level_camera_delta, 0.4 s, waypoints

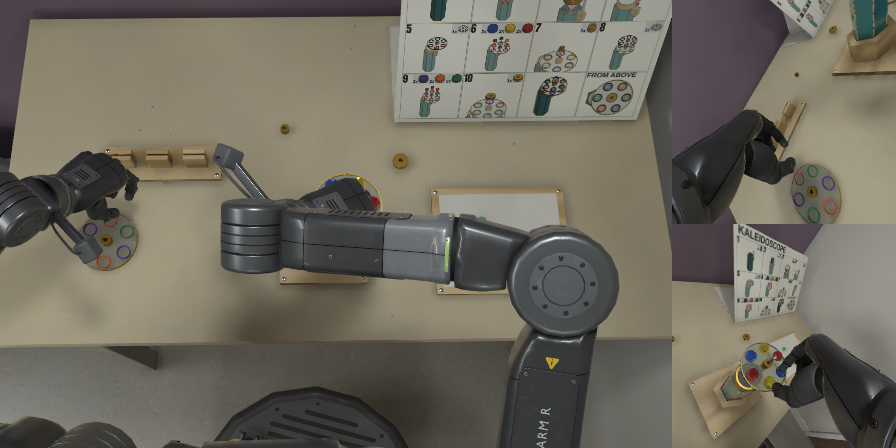R 8 873 286, 4 100 6, 85 -6 52, 10, tips 15 29 124, 16 64 126, 7 45 63, -10 43 56, -22 42 51. L -321 992 350, -1 100 0, -58 0 -81, 8, tips 15 -31 124, 16 -65 124, 7 -43 73, -10 -40 65, -21 -39 59. Base. Camera 1091, 1 95 31, 100 -1 0

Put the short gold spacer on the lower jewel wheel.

R550480500500500500504t500497500i499503500m499498511r500498507l501498506 L550490530500496500494t501493498i501507498m499500497r500500498l500500499 B500500500
